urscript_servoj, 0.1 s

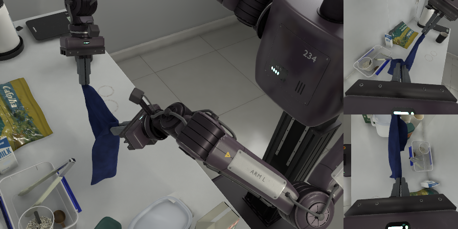R joints 115 64 -108 83 -73 28 21, 569 -339 301, 24 42 -88, 97 0 26, 2. L joints 57 11 -43 89 -67 -30 69, 571 -134 299, 37 -70 -61, -88 -47 0, 2. Torso joints 766. Camera 811 389 979, -42 -54 -73, -83 55 7
servoj([2.0008, 1.1241, -1.8811, 1.4498, -1.2660, 0.4912, 0.3689]) # right
rq_move(249) # right
servoj([0.9961, 0.1915, -0.7512, 1.5552, -1.1766, -0.5168, 1.2070]) # left
rq_move(249) # left
set_torso([0.766])

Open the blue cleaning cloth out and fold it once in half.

servoj([2.0007, 1.1251, -1.8804, 1.4523, -1.2649, 0.4898, 0.3690]) # right
rq_move(255) # right
servoj([0.9963, 0.1917, -0.7508, 1.5547, -1.1773, -0.5147, 1.2053]) # left
rq_move(255) # left
